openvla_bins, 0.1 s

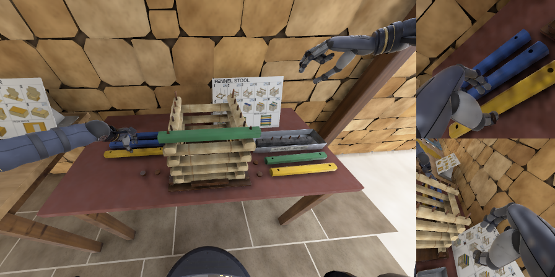R 330 -209 446, -40 48 78, -79 -61 -3, 43, tips 15 18 124, 24 76 125, 7 76 125, -10 40 66, -21 39 59. L -372 36 686, 0 71 71, 8 71 -70, 42, tips 15 -18 125, 24 -75 125, 6 -75 126, -10 -40 66, -21 -39 59. Base. Head -1 45. Camera 569, 0 -71 -71

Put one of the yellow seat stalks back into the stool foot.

128 128 128 128 128 128 116 128 128 128 128 128 128 128 128 128 128 128 128 128 128 128 128 129 130 128 128 128 111 128 128 128 128 128 128 128 128 128 128 128 128 128 128 128 128 128 128 128 128
